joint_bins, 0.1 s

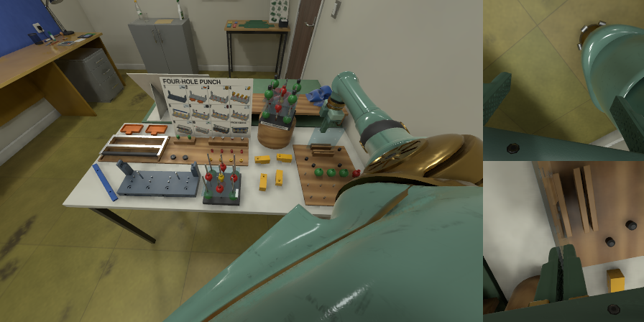R joints 24 60 9 50 86 -113 -51, 341 -709 916, 0 0 -100, -76 65 0, 3. L joints -47 53 -14 126 39 -71 62, 97 335 749, 0 0 -100, 0 -100 0, 110. Torso joints 387. Base. Head -38 51. Camera 109 -47 1418, 49 -39 -78, -62 -79 0

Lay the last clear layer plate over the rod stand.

129 130 129 131 133 121 133 0 128 128 128 128 128 128 128 255 128 128 128 128 128 128
